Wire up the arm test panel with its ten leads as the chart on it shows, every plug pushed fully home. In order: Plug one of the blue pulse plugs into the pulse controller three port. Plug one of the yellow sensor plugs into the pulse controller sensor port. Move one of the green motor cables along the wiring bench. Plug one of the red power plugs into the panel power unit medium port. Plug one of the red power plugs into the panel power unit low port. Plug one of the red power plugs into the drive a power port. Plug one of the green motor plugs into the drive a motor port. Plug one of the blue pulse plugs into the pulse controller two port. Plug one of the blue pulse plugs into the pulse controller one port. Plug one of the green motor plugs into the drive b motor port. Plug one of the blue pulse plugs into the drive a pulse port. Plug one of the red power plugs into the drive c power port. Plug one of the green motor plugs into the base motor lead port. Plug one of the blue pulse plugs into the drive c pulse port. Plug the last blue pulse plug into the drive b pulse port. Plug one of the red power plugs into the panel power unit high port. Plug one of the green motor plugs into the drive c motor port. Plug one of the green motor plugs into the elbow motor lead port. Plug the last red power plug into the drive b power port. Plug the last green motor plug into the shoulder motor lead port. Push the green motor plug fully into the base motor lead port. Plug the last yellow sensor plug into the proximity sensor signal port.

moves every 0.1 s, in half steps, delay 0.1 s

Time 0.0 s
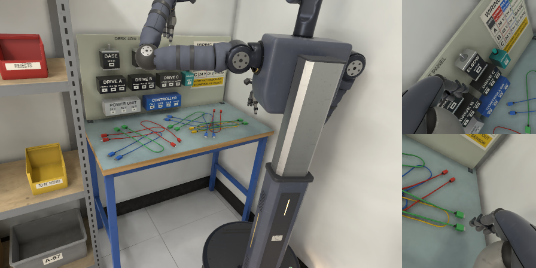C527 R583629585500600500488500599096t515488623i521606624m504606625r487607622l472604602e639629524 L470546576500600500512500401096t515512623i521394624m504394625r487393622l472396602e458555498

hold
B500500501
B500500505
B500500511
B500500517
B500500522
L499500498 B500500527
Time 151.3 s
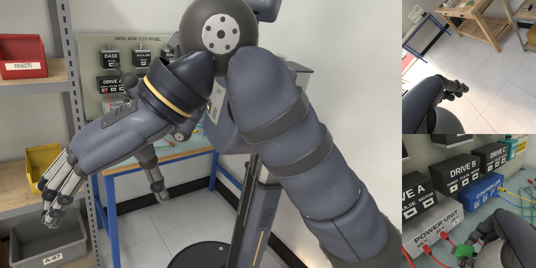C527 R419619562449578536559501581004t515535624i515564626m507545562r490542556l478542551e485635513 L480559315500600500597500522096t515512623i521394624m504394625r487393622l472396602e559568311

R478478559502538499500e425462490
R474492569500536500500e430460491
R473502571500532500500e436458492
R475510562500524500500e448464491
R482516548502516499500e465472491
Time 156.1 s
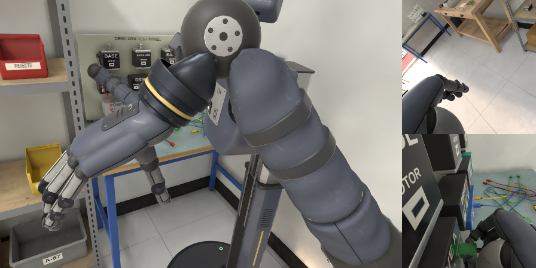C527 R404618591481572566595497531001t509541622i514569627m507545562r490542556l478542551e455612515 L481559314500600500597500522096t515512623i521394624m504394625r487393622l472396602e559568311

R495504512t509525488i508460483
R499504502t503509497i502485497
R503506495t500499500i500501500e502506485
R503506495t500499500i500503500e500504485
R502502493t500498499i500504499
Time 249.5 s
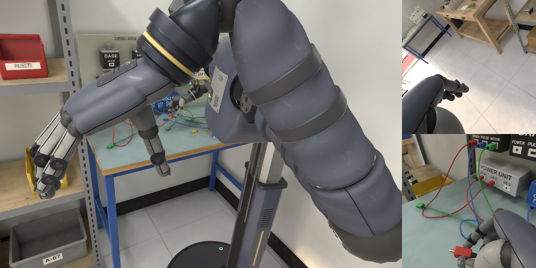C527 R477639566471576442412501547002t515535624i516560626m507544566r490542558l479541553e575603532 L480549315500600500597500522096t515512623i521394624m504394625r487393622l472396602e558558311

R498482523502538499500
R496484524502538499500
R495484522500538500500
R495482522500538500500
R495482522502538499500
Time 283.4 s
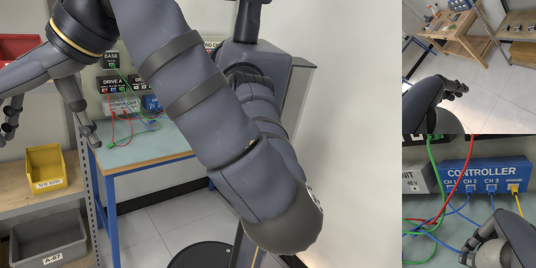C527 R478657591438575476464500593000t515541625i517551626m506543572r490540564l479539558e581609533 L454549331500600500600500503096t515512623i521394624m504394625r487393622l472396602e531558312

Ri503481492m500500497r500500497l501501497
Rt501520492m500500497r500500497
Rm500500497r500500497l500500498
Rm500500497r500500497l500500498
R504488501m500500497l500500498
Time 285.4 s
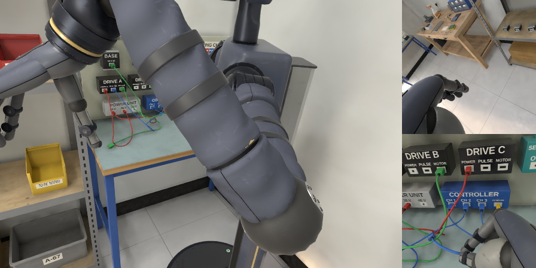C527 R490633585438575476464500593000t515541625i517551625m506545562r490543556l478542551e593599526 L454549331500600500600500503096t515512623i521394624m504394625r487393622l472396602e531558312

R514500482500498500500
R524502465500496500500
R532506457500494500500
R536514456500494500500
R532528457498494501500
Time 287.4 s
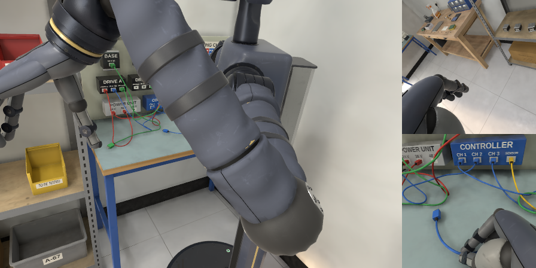C527 R500664567441574469453500588000t515541625i517551625m506545562r490543556l478542551e597596517 L454549330500600500600500503096t515512623i521394624m504394625r487393622l472396602e531558312

hold
hold
hold
hold
hold
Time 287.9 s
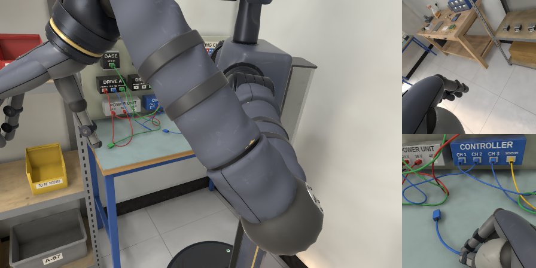C527 R500664567441574469453500588000t515541625i517551625m506545562r490543556l478542551e597596517 L454549331500600500600500503096t515512623i521394624m504394625r487393622l472396602e531558312

hold
Rt502519492
Rt501512495i502489495m500499502r500499502l500499501
Rt500497498i499506500m500499506r500497504l501498505
Rt500485500i498519501m500498508r500498508
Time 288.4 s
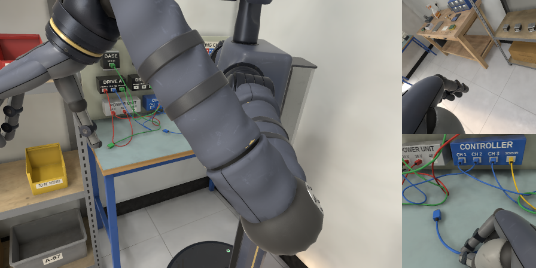C527 R500664567441574469453500588000t515541624i517552626m506544565r490542558l478541552e598596517 L454549331500600500600500503096t515512623i521394624m504394625r487393622l472396602e531558312

Rt500482500i498518499m500500506r500499505l501499507
Rt500484500i498515499m500501504r500500503
Rt500494500i499505499m500501503r500500502
Ri499500500r500500502
Rr500500502
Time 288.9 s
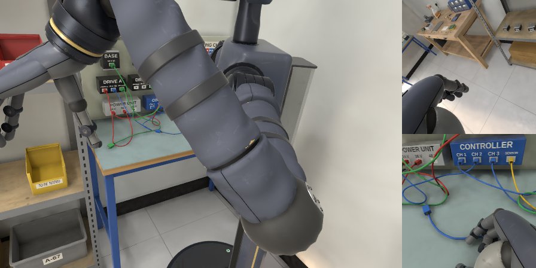C527 R500664567441574469453500588019t515524624i515571625m507544572r490540564l479539559e598596517 L454549331500600500600500503096t515512623i521394624m504394625r487393622l472396602e531558312

Rt500501500m500500502r500500502
R500498500
R500476500m500499501
R498452501500504500500
R487444497500514500500
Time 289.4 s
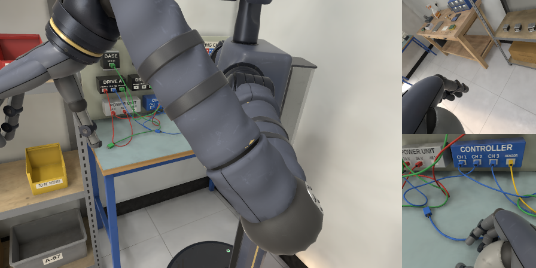C527 R500659567441575469454500589017t515524624i515569625m507543574r490540566l479540559e599595516 L454549331500600500600500503096t515512623i521394624m504394625r487393622l472396602e531558312

R474452494500524500500e474544422
R468470496500532500500e450566410
R468490498500534500500e436568413
R477500500500524500500e452544444
Re480516478
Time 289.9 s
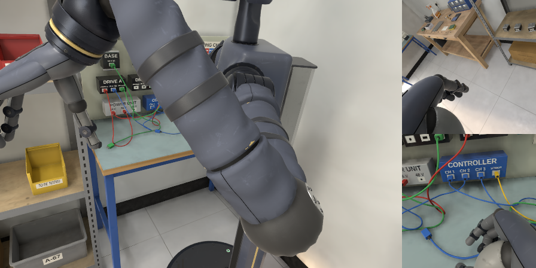C527 R492652567435574485477500597017t515524624i515569625m507543574r490540566l479540559e588608496 L454549330500600500600500503096t515512623i521394624m504394625r487393622l472396602e531558312

hold
hold
hold
hold
hold
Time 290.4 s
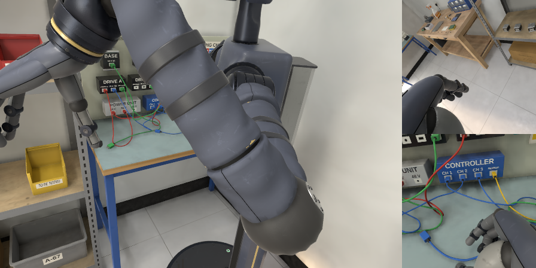C527 R492652567435575485478500597017t515524624i515569625m507543574r490540566l479540559e587608495 L454549331500600500600500503096t515512623i521394624m504394625r487393622l472396602e531558312

hold
Re509494512
Re527478534
Re538464552
Re535462557
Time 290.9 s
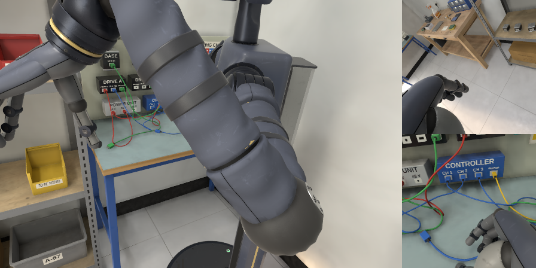C527 R492652567435575485478500597017t515524624i515569625m507543574r490540566l479540559e592604502 L454549330500600500600500503096t515512623i521394624m504394625r487393622l472396602e531558312

Re531464556
Re526464553
Re519466551
Re517468549
Re513470548
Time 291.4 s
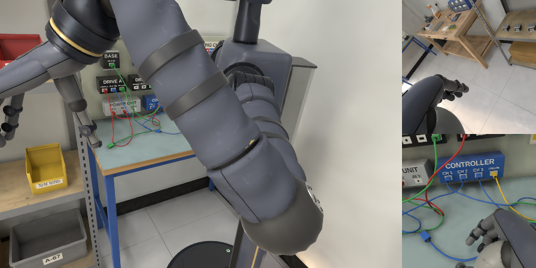C527 R492652567435575485478500597017t515524624i515569625m507543574r490540566l479540559e598595516 L454549331500600500600500503096t515512623i521394624m504394625r487393622l472396602e531558312

Re511468549
Re508468547
hold
hold
hold
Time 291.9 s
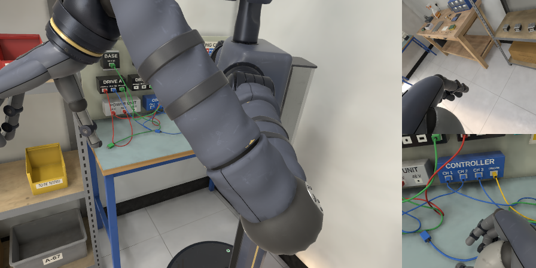C527 R492652567435575485477500597017t515524624i515569625m507543574r490540566l479540559e600589524 L454549331500600500600500503096t515512623i521394624m504394625r487393622l472396602e531558312

R498498499500502500500
R483486496500510500500e492518494
R464472495500520500500e479542483
R444462492500528500500e459572469
R433456490500534500500
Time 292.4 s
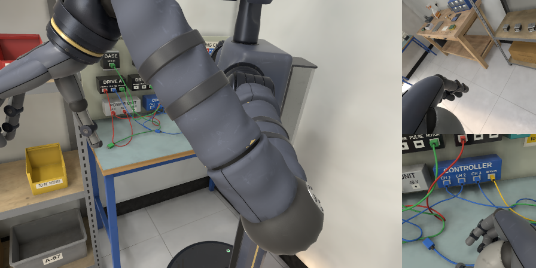C527 R485647566434574494491500600017t515524624i515569625m507543574r490540566l479540559e595598521 L455549331500600500600500503096t515512623i521394624m504394625r487393622l472396602e531558312

R431450489499536498500e415604468
R429452489499536498500e403592502
R427474490500536500500e395580525
R430504491500536500500e393566532
R445544494500526500500e424536542
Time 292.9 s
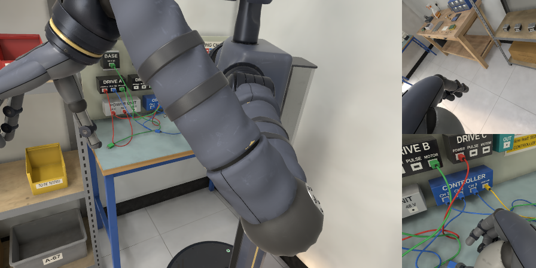C527 R466639564435575516524500597017t515524624i515569625m507543574r490540566l479540559e570621521 L454549331500600500600500503096t515512623i521394624m504394625r487393622l472396602e531558312

R464574497500514500500e461512539
R481576499500508500500e481502530
R491558498e488498526
R496532499499502498500e494498518
R498512501
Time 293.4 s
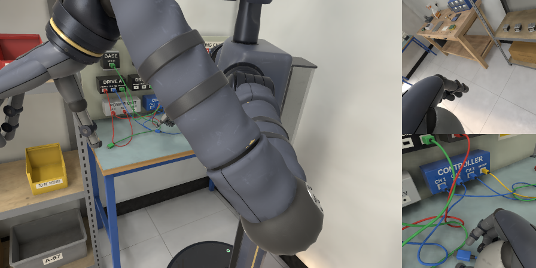C527 R461655564437575522532500595017t515524624i515569625m507543574r490540566l479540559e563623528 L455549331500600500600500503096t515512623i521394624m504394625r487393622l472396602e531558312

R500502500500500500500
hold
hold
R498514515500494500500
R495530528500490500500
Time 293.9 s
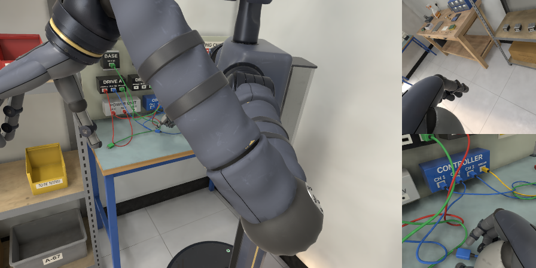C527 R460656565437575521531500595017t515524624i515569625m507543574r490540566l479540559e564622529 L455549330500600500600500503096t515512623i521394624m504394625r487393622l472396602e531558312

R495538530500490500500
R495540522500492500500
R495534514
R497524505e493502506
R498514501
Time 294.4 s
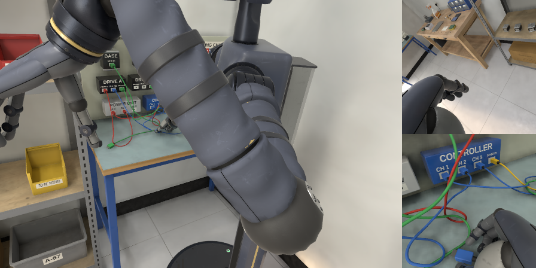C527 R459666570436575517526500597017t515524624i515569625m507543574r490540566l479540559e563622532 L454549331500600500600500503096t515512623i521394624m504394625r487393622l472396602e531558312

hold
R500502500
Rt500503500i501498500
Rt500507499i501493499m500500498r500500498l500500499
Rt500512497i502488497m500500497r500500497l500500497
Rt500513497i502488497m500500497r500500497
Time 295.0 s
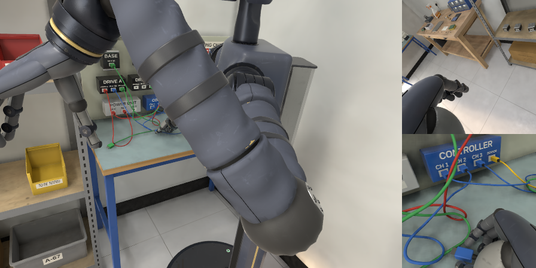C527 R459666570436575517526500597007t516530623i516563624m507543572r490540564l479540558e563622533 L454549330500600500600500503096t515512623i521394624m504394625r487393622l472396602e531558312

Ri501492498m500500497r500500497
Rt500503500i500497500m500500497r500500497l501501498
Rt499500500i499500500m500500497l501501498
Rm500500497r500500497l500501498
Rt500502500i500498500m500500497r500501498l500500498
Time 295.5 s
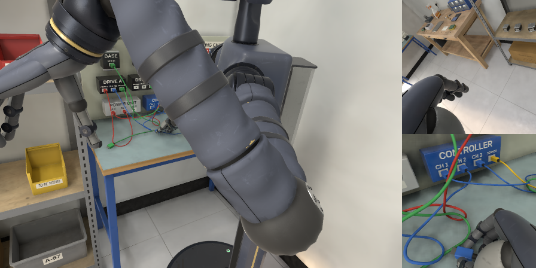C527 R459666570436575517526500597005t516532623i516562624m507543567r490540559l479541554e563622533 L454549331500600500600500503096t515512623i521394624m504394625r487393622l472396602e531558312

Rm500501498l500500498
Rr500501499
Rt500503499i500496499
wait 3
R500476500500502500500
R500448500500506500500t500503500
R499420498500508500500e493500506
